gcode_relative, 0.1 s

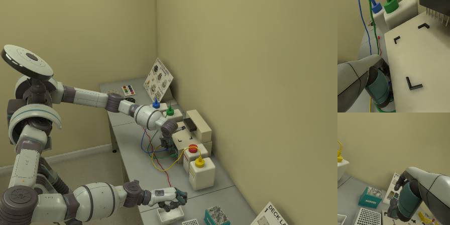R 590 -645 243, 52 -14 -84, 82 -22 54, 16, tips 24 33 133, 26 84 135, 8 54 93. L 742 -43 45, 7 -21 -98, 20 -95 22, 0, tips 24 -44 133, 27 -72 136, 9 -56 78. Base. Camera 250 -1488 1394, 27 78 -56, 95 -33 0

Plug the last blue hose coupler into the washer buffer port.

T1 G91 G1 X0.0 Y0.0 Z0.0 A0.0 B0.0 C0.0 S15.8
T2 G91 G1 X-3.5 Y-0.1 Z-0.3
M100 (base) 0.4 0.0 0.0
